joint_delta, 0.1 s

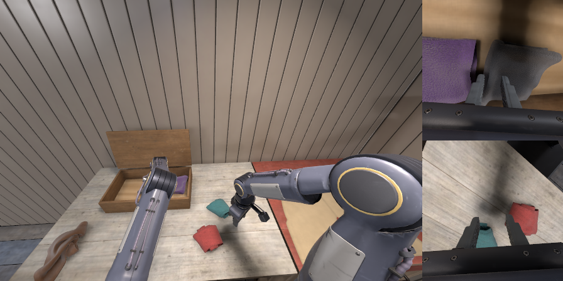R joints -27 21 -15 122 -20 44 -11, 362 -151 182, 0 0 -100, -64 77 1, 43. L joints -16 78 -54 53 24 49 -11, 682 277 56, 18 23 -96, -4 97 23, 27. Torso joints 563. Base. Camera 62 -7 795, 83 -6 -56, -8 -100 0

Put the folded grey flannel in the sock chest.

L496469506509498520488502 B500500500
